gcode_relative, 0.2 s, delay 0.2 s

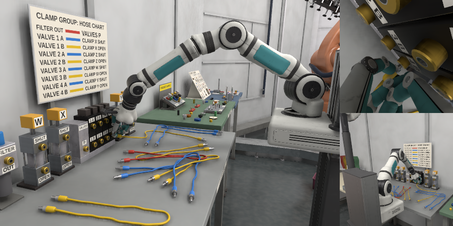R 778 243 59, 47 -11 -88, 6 -99 15, 15, tips 0 -15 142, -20 7 93, 12 16 147, -6 9 148, 12 4 124. Base. Camera 122 1132 393, 40 -89 -22, -91 -42 1

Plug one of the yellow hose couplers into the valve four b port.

G91 G1 X0.0 Y0.0 Z0.0 A0.0 B0.0 C0.0 S30.0
M100 (thumb) 0.0 -16.1 2.8
M100 (ring) -9.1 13.3 4.1
